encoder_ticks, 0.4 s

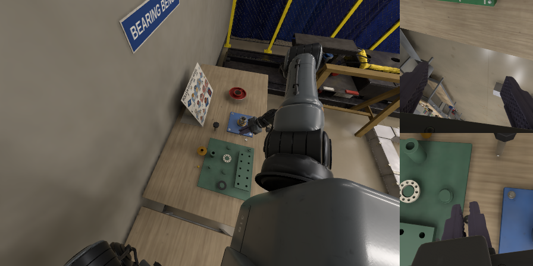R joints -35 97 -76 95 58 14 73, 117 -576 1008, 57 25 -78, 42 -91 1, 10. L joints 118 19 -123 135 -70 42 11, 200 189 1239, -53 37 -76, -15 -93 -35, 94. Torso joints 649. Base. Head -66 60. Camera 187 -61 1765, 20 -45 -87, -91 -41 0
1646,3155,1185,3127,2707,2210,2876,10,3388,2263,654,3582,1257,2531,2175,94,649,0,0,2048,1298,2734

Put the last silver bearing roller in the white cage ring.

1668,3057,1161,2856,2808,2207,3168,0,3389,2263,654,3583,1257,2532,2175,94,648,0,0,2048,1299,2733
